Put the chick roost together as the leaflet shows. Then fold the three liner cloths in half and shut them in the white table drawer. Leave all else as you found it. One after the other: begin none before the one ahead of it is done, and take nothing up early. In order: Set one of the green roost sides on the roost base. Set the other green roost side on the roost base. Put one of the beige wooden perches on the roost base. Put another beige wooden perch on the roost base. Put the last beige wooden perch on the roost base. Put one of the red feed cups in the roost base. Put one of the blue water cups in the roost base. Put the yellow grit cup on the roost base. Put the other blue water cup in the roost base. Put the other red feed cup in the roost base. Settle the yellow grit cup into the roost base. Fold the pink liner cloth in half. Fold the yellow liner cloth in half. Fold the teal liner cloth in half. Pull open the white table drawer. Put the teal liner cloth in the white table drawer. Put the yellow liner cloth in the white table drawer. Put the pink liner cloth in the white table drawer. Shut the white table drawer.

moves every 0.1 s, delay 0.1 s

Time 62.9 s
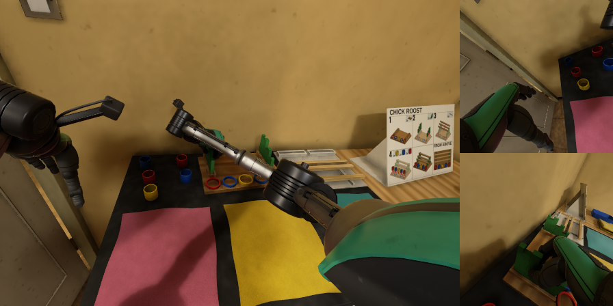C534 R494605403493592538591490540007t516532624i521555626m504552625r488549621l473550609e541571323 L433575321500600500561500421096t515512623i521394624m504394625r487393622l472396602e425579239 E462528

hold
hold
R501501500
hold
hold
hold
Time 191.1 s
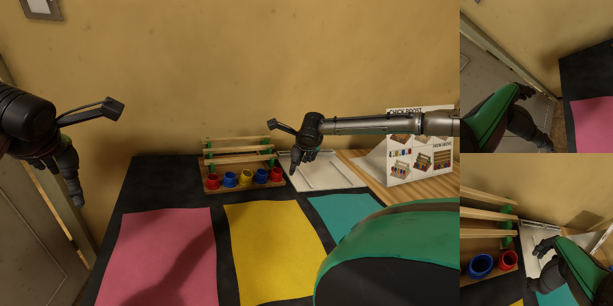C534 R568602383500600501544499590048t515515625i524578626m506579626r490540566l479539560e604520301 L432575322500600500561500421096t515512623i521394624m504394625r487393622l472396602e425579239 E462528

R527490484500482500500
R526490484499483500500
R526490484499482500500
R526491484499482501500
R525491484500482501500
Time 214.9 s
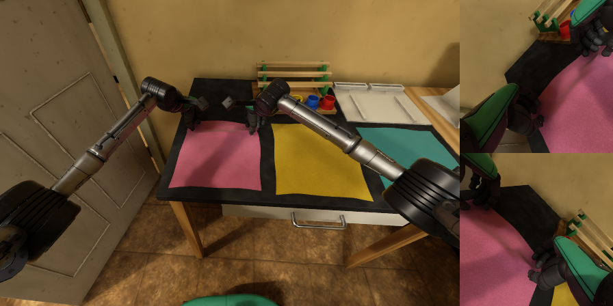C550 R520617373500600500487500599012t515533623i521566625m504553625r488555621l472555609e582572286 L472617377500600501470501404017t515468623i521429625m504443625r488441622l472439609e428577277 E497542

Ri500496499 Lt500497500m500504500r500506500l501505500
Rm500499500r500499500l501499500 Lt500496500m500505500r500506500l501505500
Rt500502500 Lt500495500m500506499r500506500l500505500
Rm500498500 Lt500496500r500506500l500505500
Rt500502500i500499500r500499500l500499500 Lt500496500m500506499l500505500
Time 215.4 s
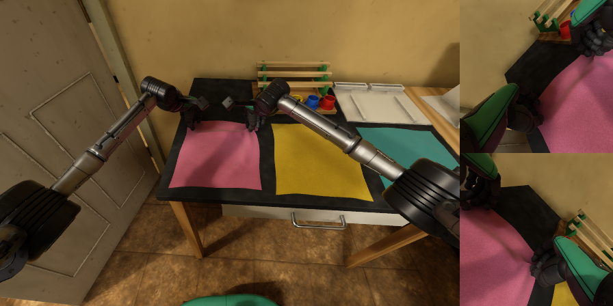C550 R520617373500600500487500599001t516541622i521561624m505551624r488554622l473556609e582572286 L472617377500600501470501404011t515464624i521428625m504448626r487450622l472447609e428577277 E497542

Lt500495500
Rt500502499i500498500m500498499r500498500l500499500
Rt500502499l500499500 Lt500494500
Rl500499500 Lt500493499
Rm500498500 Lt500493499
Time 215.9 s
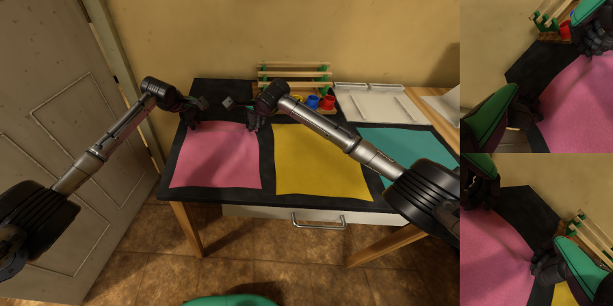C550 R521617374500600500487500599000t516542622i521559624m504550624r488552622l473555609e582572286 L472617376500600501470501404005t515461625i521427625m504453625r487453622l472451609e428577277 E497542

Lt500495498r500492500l500494500
Rt500504499i500499500m500497499 Lt500491497i500503500m501502499l500492500
R500501500t501512495i499494498m500495497l500499500 Lt501482493i500508499m501505498
R500502500t502520491i499490496m500493496r500499500 L500501501t503473487i499513497m501508496l500497500
R500503500t502519491i499490496 L500502500t502476487i499513497m501508496
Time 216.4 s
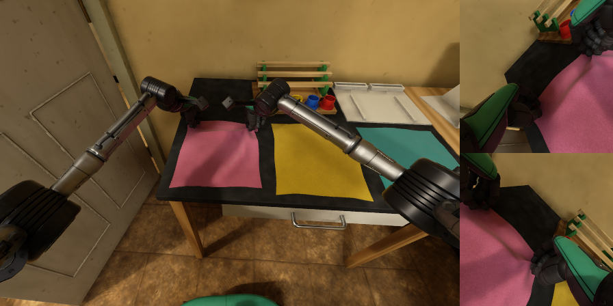C550 R521617373500600500487500599000t516546620i521557623m504549624r488552622l472554609e582572286 L472617377500600501470501404000t517448622i521432625m504454625r487446622l472444609e428577277 E497542

R500503500 Lt501485491r500501500l500501500
R500499500i500490497m501496499r500499500l500499500 L500499500i500510497
Lt501488493
Ri500489496m501495498r500499500l500499500
Rt502514494i499488496r500499500l500499500 L500500500
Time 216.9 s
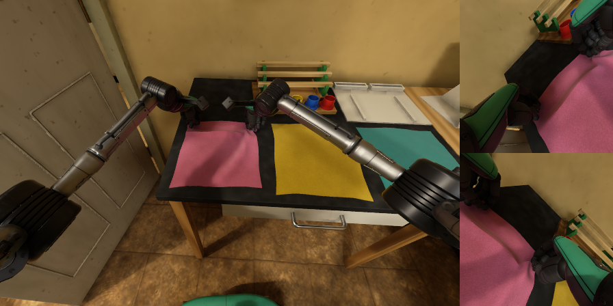C550 R521618373500600500487500599000t517550619i521558624m505545623r488551622l472553609e582572286 L472617377500600501471501404000t518441618i521434624m505458623r487446622l472445609e428577277 E497542

Rr500499500l500499500
hold
R500499500t502515492i499487495m500494497r500498500l500498500 L500497500t500494496i499508498m499500499r500497500l500497501
R500497500 L500491500499500500500t498515504i499498500m499485503r500488501l499488502
R500494500 L500488499t497541507i500486501m499464504r500476501l499475501
R500492498 L501491497t498545506i500482501m499465503r500474500
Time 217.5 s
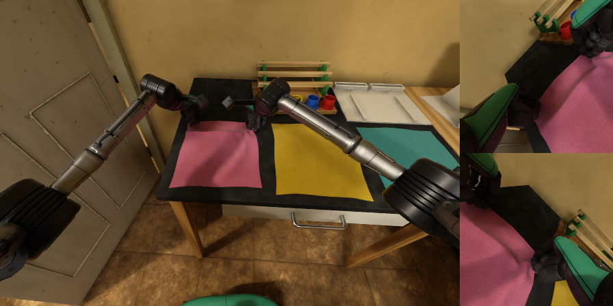C550 R521617373500600500487500599000t517551620i520558625m505545624r488548622l472550609e582572286 L472615377500600500470500404000t517447620i521433624m504451624r487439623l471437611e428576278 E497542

R500492497 L502495495t499532503m500478500l501483498
R500492497 L502497495t499517499m500487499r500491498l501490498
R500494498 L501499496l501494499
R500502500 L500500501
R500504501m499498497r500503500l500503500 Lt500502500r500499500
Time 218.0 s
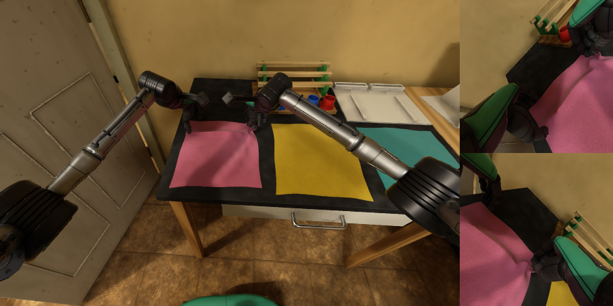C550 R521613372500600500487500599000t517551620i520558625m505545624r488548622l472550609e583571286 L473613375500600500471500404059t515490624i521416625m504416625r487416621l472413609e427576277 E497542

hold
Rm500498498
hold
R499499498t502512493i500488495m500499499r500502500l500501500
R497497495501500500500t500496501i500499499m499511502r499509501l498511502
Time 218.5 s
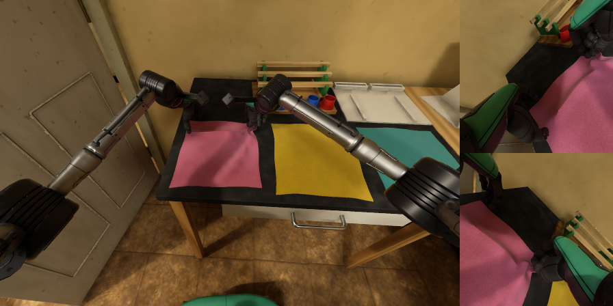C550 R521614373500600500487500599000t516552619i520559625m505546623r488551622l472553609e583571286 L473613375500600500470500404060t515491624i521416625m504415625r487415621l472413609e427576278 E497542

R497495493t499471506i500513501m499528504r499527502l498520503
R498496494501500500500t499462506i500526501m499539504r500529500l500528501
Rt499462503m500527501r501521499l502524498
Ri500515500m501515499r501510499
Ri500505499r500507499l502505498
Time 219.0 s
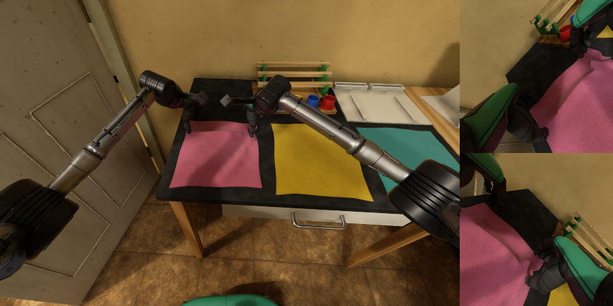C550 R520613371500600502487498599055t515513625i521583626m503583626r488582622l472584611e584572285 L473613375500600500470500404060t515491624i521416625m504415625r487415621l472413609e427576278 E497542

Rl500504499
Rm500501499l500504499
hold
Rl500502499
hold
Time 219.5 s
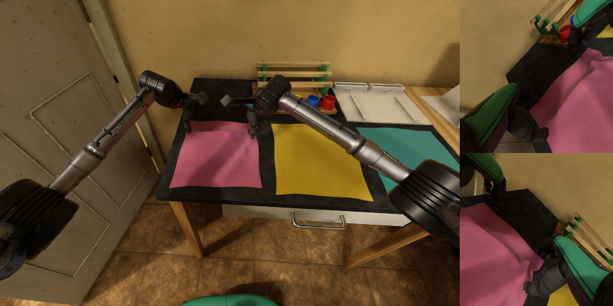C550 R520613371500600502487498599064t515507624i521586625m504587625r487587621l473588609e584572285 L473613375500600500470500404060t515491624i521416625m504415625r487415621l472413609e427576278 E497542

Rl500502499
R500501500l499503499 L500501499t500502500i500498500m500498500r500498500l500498500
R499507501l499502499 L500505496501500500500
R498512502 L501509494502500500500
R498513502 L501511494
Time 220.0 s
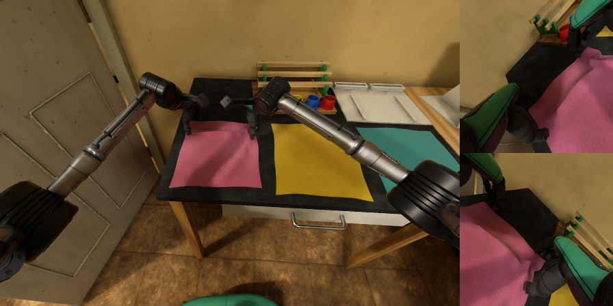C550 R519615371500600501487499599064t515507624i521586625m504587625r487587621l473585610e583572285 L473615374500600501471501404064t515492624i521414625m504414625r487413621l472411609e427577277 E497542

R499511501 L500510496
R500508500l500503499 L499507497
R501507500l499505499 L500506498
R501507500 L500506500
R501506500l499503499 Lt501503500
